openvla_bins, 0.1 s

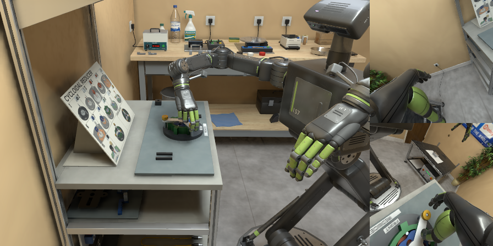R 20 4 1149, -1 88 47, 32 45 -84, 60, tips 15 9 124, 24 85 126, 6 84 125, -10 40 66, -21 39 60. L 273 85 616, 0 89 46, 94 -16 31, 96, tips 15 12 123, 21 -106 124, 4 -106 125, -13 -107 122, -28 -104 102. Base. Camera 618, 1 -89 -46

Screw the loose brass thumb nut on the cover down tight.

131 127 130 128 128 128 143 127 132 128 127 124 129 128 123 128 128 128 128 128 128 128 128 128 128 128 128 128 255 128 128 128 128 128 128 128 128 128 128 128 128 128 128 128 128 128 128
